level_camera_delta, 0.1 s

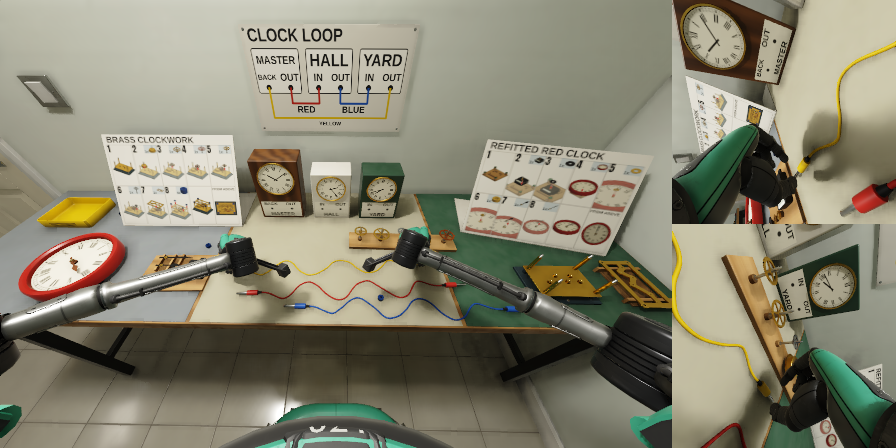R 238 520 390, 56 83 3, -5 0 100, 16, tips 15 25 125, 15 68 125, 6 43 75, -9 40 66, -21 39 60. L -294 522 365, -60 80 -3, 5 0 -100, 12, tips 15 -28 124, 15 -66 126, 6 -44 74, -10 -40 66, -22 -39 60. Base. Head 0 42. Camera 1389, 0 71 71, 100 0 0

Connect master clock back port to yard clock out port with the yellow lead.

R500500500500500500495t500503500i500498500m500501500r499500500l500500500 L500500500500500500501t500500500i500500499m500500501r500500500l500500500 B500500500
